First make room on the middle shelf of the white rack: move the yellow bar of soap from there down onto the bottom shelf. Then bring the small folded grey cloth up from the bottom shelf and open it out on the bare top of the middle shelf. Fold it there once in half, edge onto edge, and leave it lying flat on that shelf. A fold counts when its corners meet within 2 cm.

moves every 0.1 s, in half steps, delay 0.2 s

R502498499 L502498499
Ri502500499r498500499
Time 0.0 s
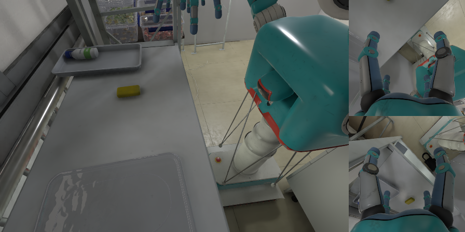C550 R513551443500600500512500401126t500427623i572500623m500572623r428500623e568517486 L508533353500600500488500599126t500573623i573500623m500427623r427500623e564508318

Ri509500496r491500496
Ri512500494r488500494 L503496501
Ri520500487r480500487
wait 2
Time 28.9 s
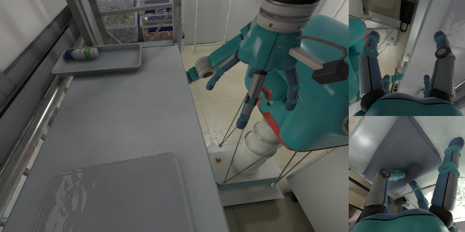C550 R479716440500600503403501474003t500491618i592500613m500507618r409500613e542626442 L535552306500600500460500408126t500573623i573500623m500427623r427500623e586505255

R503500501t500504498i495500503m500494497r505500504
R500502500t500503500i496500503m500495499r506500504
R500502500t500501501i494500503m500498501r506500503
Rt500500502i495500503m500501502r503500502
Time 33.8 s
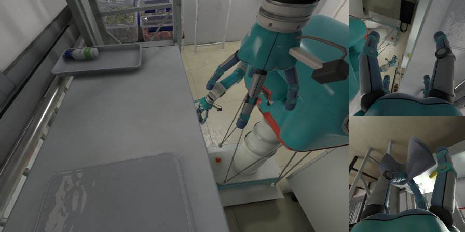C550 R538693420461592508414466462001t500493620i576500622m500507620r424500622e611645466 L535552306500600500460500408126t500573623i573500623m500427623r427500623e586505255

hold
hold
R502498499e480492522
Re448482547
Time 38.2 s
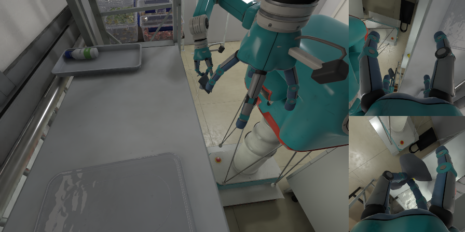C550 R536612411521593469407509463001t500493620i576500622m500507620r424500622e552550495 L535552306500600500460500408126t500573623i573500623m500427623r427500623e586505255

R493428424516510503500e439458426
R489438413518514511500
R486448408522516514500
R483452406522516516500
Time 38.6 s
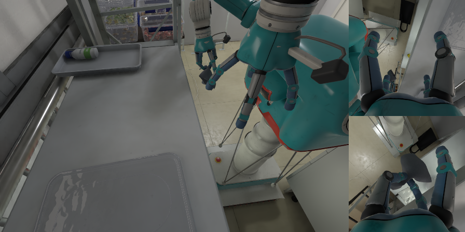C550 R534594393516597480404510473001t500493620i576500622m500507620r424500622e539541479 L535552306500600500460500408126t500573623i573500623m500427623r427500623e586505255

R484456410523516518500
R486460416522516516500e482446379
R491466429517514513500
R492474446512510511500
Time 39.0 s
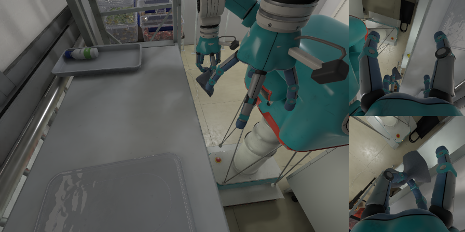C550 R531587376505600494401504484001t500493620i576500622m500507620r424500622e531529452 L535552306500600500460500408126t500573623i573500623m500427623r427500623e586505255

R495486472506504506500
R499494492
hold
hold
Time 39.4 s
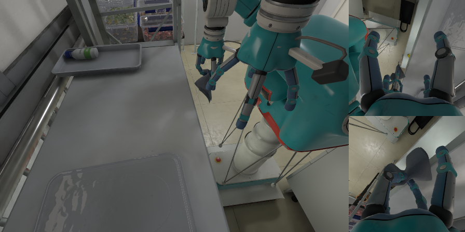C550 R529583369500600500401500489001t500493620i576500622m500507620r424500622e531526441 L535552306500600500460500408126t500573623i573500623m500427623r427500623e586505255

hold
hold
R482510496
R461524490
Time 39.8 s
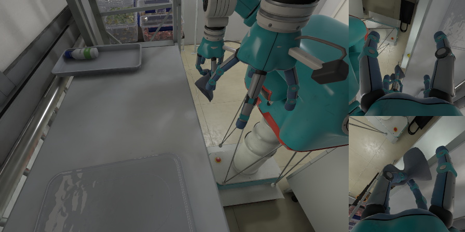C550 R529583369500600500401500489001t500493620i576500622m500507620r424500622e531526442 L535552306500600500460500408126t500573623i573500623m500427623r427500623e586505255

R453528491
R453524493
R456518494
R456514494
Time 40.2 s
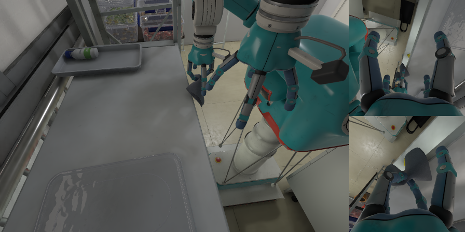C550 R519589367500600500401500489001t500493620i576500622m500507620r424500622e527531439 L535552306500600500460500408126t500573623i573500623m500427623r427500623e586505255

R454512495501500502500
R454510496
R456508496e495510485
R454508495e494510483
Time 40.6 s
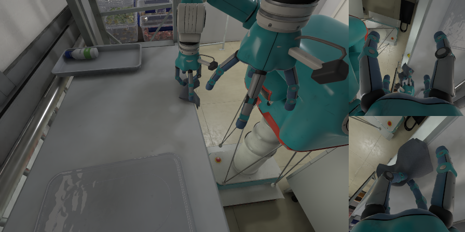C550 R509592366500600500401500489001t500493620i576500622m500507620r424500622e525535437 L535552306500600500460500408126t500573623i573500623m500427623r427500623e586505255

R454506495
R454506496
R456506496
R458504495
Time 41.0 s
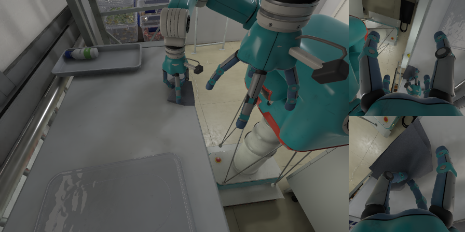C550 R499595364500600500401500489001t500493620i576500622m500507620r424500622e524538433 L535552306500600500460500408126t500573623i573500623m500427623r427500623e586505255

R461504496
R465502497
R480498498
R496496499
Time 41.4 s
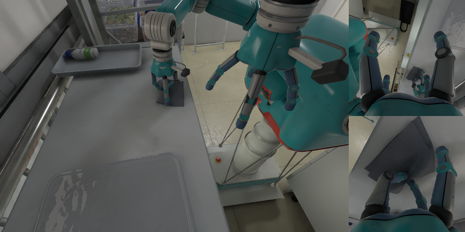C550 R489596363500600500401500489001t500493620i576500622m500507620r424500622e523541429 L535552306500600500460500408126t500573623i573500623m500427623r427500623e586505255

hold
hold
R502498499
Rt500504497i505500497m500492494r495500497
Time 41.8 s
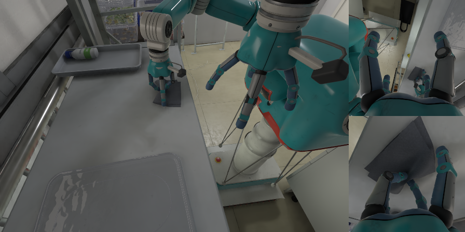C550 R489596363500600500401500489001t500493620i576500622m500507620r424500622e523541428 L535552306500600500460500408126t500573623i573500623m500427623r427500623e586505255

Rt500494501i513500493m500505500r486500492
Rt500486503i515500491m500514503r485500491
Rt500485503m500516504r487500491
Rt500491502i510500492m500512503r491500493
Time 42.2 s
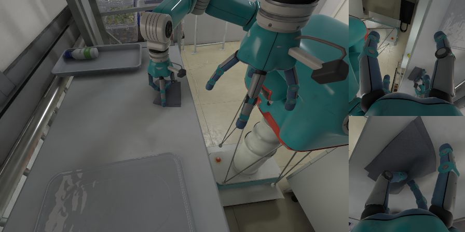C550 R489596363500600500401500489017t500484622i588500615m500514621r411500615e523541428 L535552306500600500460500408126t500573623i573500623m500427623r427500623e586505255

Rr494500495
Rm500502500
hold
hold
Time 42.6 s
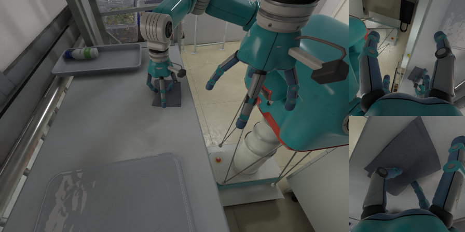C550 R489596363500600500401500489031t500478623i595500609m500522623r405500609e523541428 L535552306500600500460500408126t500573623i573500623m500427623r427500623e586505255

hold
hold
R502494499
R502476499
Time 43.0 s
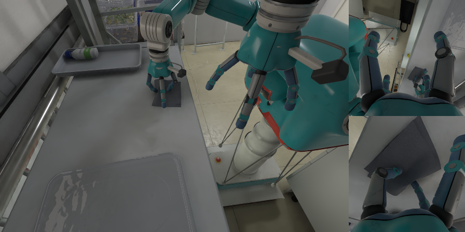C550 R489596363500600500401500489031t500478623i596500609m500522623r404500609e523541428 L535552306500600500460500408126t500573623i573500623m500427623r427500623e586505255

R504458501t500504500m500497501
R518456502t500505500m500496501
R533464504t500505500m500496500e510472511
R540474505t500501499m500498499
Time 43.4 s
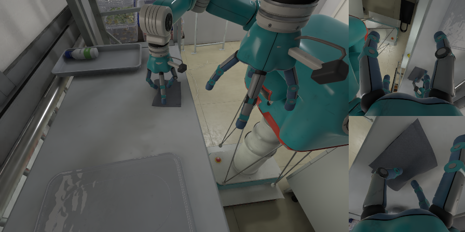C550 R490590363500600500401500489026t500481623i596500609m500521624r404500609e524538429 L535552306500600500460500408126t500573623i573500623m500427623r427500623e586505255

R537484504t500505498i499500501m500492497r501500501
R522492501t500502500i501500500m500497500r500500499
Rt500504499i499500501m500494498r501500501
Rt500509496i496500504m500487494r504500504
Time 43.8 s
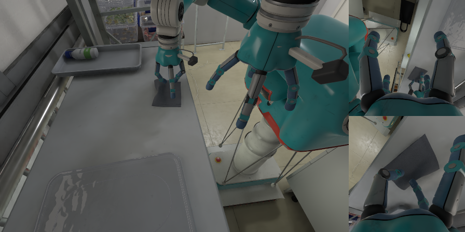C550 R497586364499600500401499489016t500485622i597500608m500515622r405500609e525535432 L535552306500600500460500408126t500573623i573500623m500427623r427500623e586505255

Rt500501499i499500500m500497499r499500500
R503502501t500496502i502500498m500505503
R504520501500502500500r498500498
R504538501r498500498
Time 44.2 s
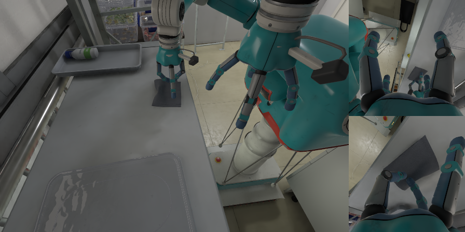C550 R497587364500600500401499489012t500486622i595500610m500512622r405500610e525535432 L535552306500600500460500408126t500573623i573500623m500427623r427500623e586505255

R503544501500502500500
R503540501500502500500
R503522501
hold
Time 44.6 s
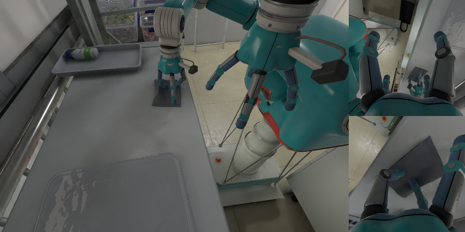C550 R498596364500600500400500491017t500484623i596500609m500515623r406500610e523539432 L535552306500600500460500408126t500573623i573500623m500427623r427500623e586505255

hold
hold
hold
R502500499
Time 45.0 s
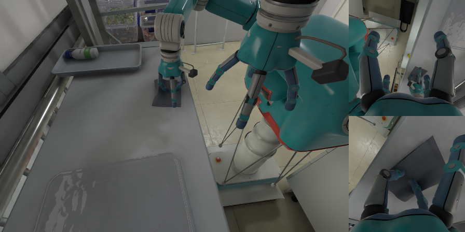C550 R498597364500600500400500491017t500484623i596500609m500515623r406500610e523539433 L535552306500600500460500408126t500573623i573500623m500427623r427500623e586505255

R502502499
R503506501
R503508501
R502510499
